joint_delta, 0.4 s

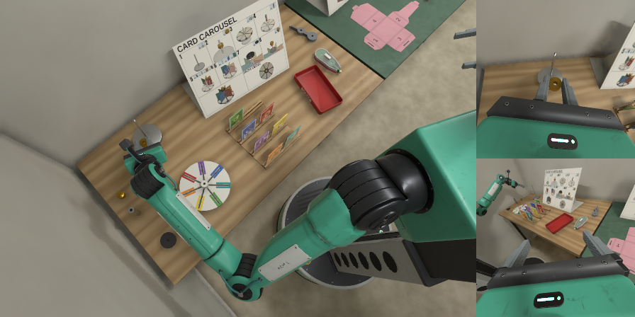R joints -14 39 35 125 -69 85 -48, 400 -342 1037, 35 87 -35, 92 -39 -5, 110. L joints -20 40 48 103 -115 60 -22, 459 704 941, 82 8 -57, 10 -100 1, 25. Torso joints 655. Base. Camera 44 525 1767, 31 -10 -95, -32 -95 0

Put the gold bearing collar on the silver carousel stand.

L504507504486507499491475 B500500500
